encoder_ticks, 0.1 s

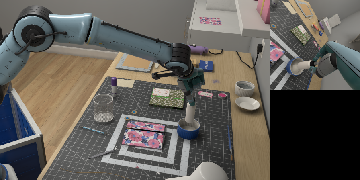R joints -65 25 8 77 41 47 -102, 495 761 166, 25 26 -93, -73 68 0, 10, tips 18 36 148, 19 73 150, 8 54 75, -12 51 66, -26 50 61. Camera 1239 8 814, -72 47 -51, 54 84 3
1305,2332,2140,2920,2517,2581,890,10,18,36,148,19,73,150,8,54,75,-12,51,66,-26,50,61

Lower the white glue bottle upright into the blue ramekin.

1305,2332,2143,2924,2521,2575,883,0,19,47,145,20,63,147,8,54,75,-12,51,66,-25,49,61
